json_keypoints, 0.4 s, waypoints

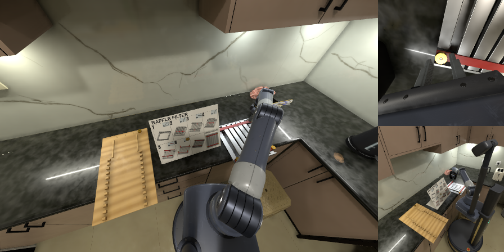R 659 -324 73, 1 0 -100, -74 67 0, 36. Base. Head 0 52. Camera 18 152 787, 62 0 -78, 0 -100 0
{"arm": {"points": [657.8, -324.6, 192.8, 679.3, -342.9, 72.9, 638.0, -305.8, 72.7]}, "base": [0.0, 0.0, 0.000], "head": [0.000, 0.899]}

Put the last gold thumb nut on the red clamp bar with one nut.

{"arm": {"points": [657.8, -323.9, 202.9, 678.3, -342.2, 82.8, 636.9, -305.2, 83.0]}, "head": [-0.007, 0.883]}
